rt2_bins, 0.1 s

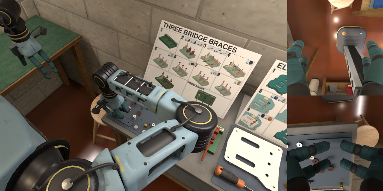R 364 -59 910, -1 -1 -100, 7 100 -1, 15, tips 19 -16 109, 19 16 109, -19 16 109, -19 -16 109. L 318 251 1047, 0 0 -100, 0 -100 0, 112, tips 19 66 131, 19 -66 131, -19 -66 131, -19 66 131. Base. Camera 93 -344 1553, 51 29 -81, 52 -86 2

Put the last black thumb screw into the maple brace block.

0 128 129 124 128 128 128 218 128 128 128 128 128 128 128 128 128 128 128 128 128 128 128 128 128 128 0 128 128 128 128 128 128 128 128 128 128 128 128 128 128 128
